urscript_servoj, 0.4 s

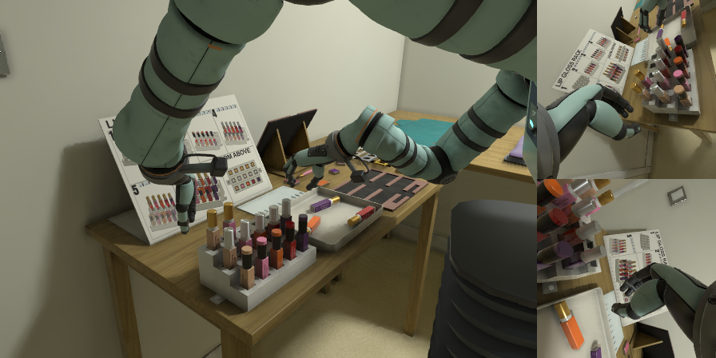R joints 32 21 -40 120 26 -117 67, 480 -110 136, 30 -34 -89, 95 24 22, 24, tips 13 21 105, 17 57 106, 4 57 105. L joints 113 54 -135 83 -9 32 94, 567 194 173, 0 0 -100, -46 89 0, 21, tips 13 -22 104, 18 -56 105, 4 -56 105. Torso joints 264. Base. Camera 224 652 466, 37 -85 -37, -92 -40 0
servoj([0.5648, 0.3583, -0.6911, 2.0888, 0.4493, -2.0410, 1.1646]) # right
rq_move(180) # right
set_thumb([0.013, 0.021, 0.105]) # right
set_index([0.017, 0.057, 0.106]) # right
set_middle([0.004, 0.057, 0.105]) # right
servoj([1.9693, 0.9417, -2.3620, 1.4507, -0.1524, 0.5633, 1.6324]) # left
rq_move(188) # left
set_thumb([0.013, -0.022, 0.104]) # left
set_index([0.018, -0.056, 0.105]) # left
set_middle([0.004, -0.056, 0.105]) # left
set_torso([0.264])
set_base([0.000, 0.000, 0.0000])

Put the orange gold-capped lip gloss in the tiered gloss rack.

servoj([0.4871, 0.2631, -0.5738, 2.0151, 0.4912, -2.0518, 1.2841]) # right
set_index([0.018, 0.058, 0.106]) # right
rq_move(187) # left
set_thumb([0.013, -0.023, 0.105]) # left
set_index([0.018, -0.057, 0.105]) # left
set_middle([0.004, -0.056, 0.106]) # left
